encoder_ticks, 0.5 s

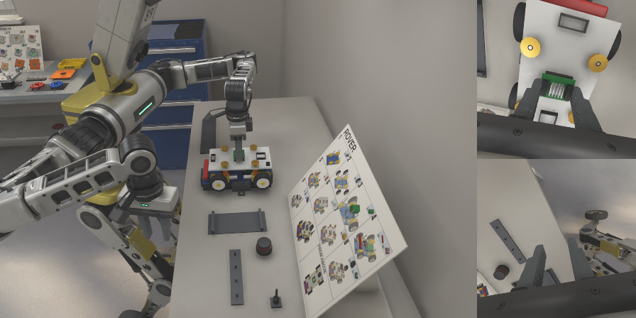R joints 143 81 -123 119 -74 104 119, 329 -360 184, 0 -1 -100, -99 -14 0, 32. L joints 94 30 -83 112 95 -96 101, 376 72 120, 1 -1 -100, -33 95 -1, 41. Torso joints 371. Base. Camera 665 -789 753, -26 76 -59, 95 30 -3
3680,2969,648,3401,1207,3229,3408,32,3112,2390,1099,3321,3134,954,3201,41,371,0,0,2048

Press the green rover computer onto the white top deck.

3679,2966,648,3398,1208,3229,3406,32,3098,2390,1088,3321,3119,963,3198,31,370,0,0,2048
